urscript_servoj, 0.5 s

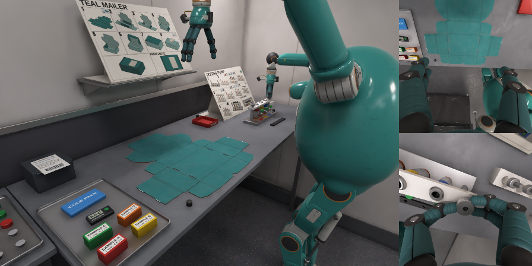R joints 61 76 -49 102 -93 94 -75, 439 -358 105, -1 -3 -100, 40 -92 2, 19, tips 0 -20 129, 12 16 130, -12 16 131. L joints -14 145 28 79 -39 95 -78, 395 378 398, 1 0 -100, 0 -100 0, 126, tips 0 75 145, 12 -74 147, -12 -74 147. Torso joints 488. Base. Camera -129 1036 461, 58 -72 -38, -78 -63 0
servoj([1.0645, 1.3282, -0.8559, 1.7833, -1.6182, 1.6363, -1.3035]) # right
rq_move(217) # right
set_thumb([0.000, -0.020, 0.129]) # right
set_index([0.012, 0.016, 0.130]) # right
set_middle([-0.012, 0.016, 0.131]) # right
servoj([-0.2456, 2.5368, 0.4818, 1.3825, -0.6774, 1.6514, -1.3670]) # left
rq_move(0) # left
set_thumb([0.000, 0.075, 0.145]) # left
set_index([0.012, -0.074, 0.147]) # left
set_middle([-0.012, -0.074, 0.147]) # left
set_torso([0.488])
set_base([0.000, 0.000, 0.0000])

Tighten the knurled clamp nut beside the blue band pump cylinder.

servoj([1.0506, 1.3179, -0.8339, 1.7766, -1.6285, 1.6502, -0.2391]) # right
rq_move(247) # right
set_thumb([0.000, -0.004, 0.120]) # right
set_index([0.012, 0.002, 0.123]) # right
set_middle([-0.012, 0.001, 0.123]) # right
servoj([-0.2476, 2.5385, 0.4825, 1.3810, -0.6767, 1.6512, -1.3675]) # left
